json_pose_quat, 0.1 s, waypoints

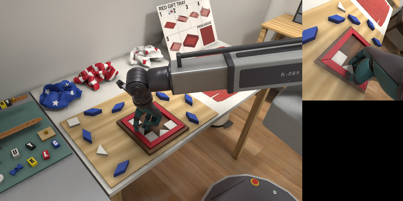R 381 484 843, -7 34 -94, 19 -92 -35, 28, tips 15 26 122, 23 69 123, 6 69 123, -9 32 78, -18 33 70. Base. Camera -166 784 1492, 66 -40 -64, -49 -87 4
{"arm": {"position": [0.381, 0.484, 0.843], "rotation": [0.178, -0.979, -0.099, 0.020], "gripper": 0.028, "thumb": [0.015, 0.026, 0.122], "index": [0.023, 0.069, 0.123], "middle": [0.006, 0.069, 0.123], "ring": [-0.009, 0.032, 0.078], "little": [-0.018, 0.033, 0.070]}, "base": [0.000, 0.000, 0.000]}

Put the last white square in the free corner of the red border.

{"arm": {"position": [0.383, 0.483, 0.857], "gripper": 0.030, "thumb": [0.015, 0.024, 0.122], "index": [0.023, 0.071, 0.123], "middle": [0.006, 0.071, 0.123], "ring": [-0.009, 0.032, 0.077], "little": [-0.018, 0.033, 0.071]}}
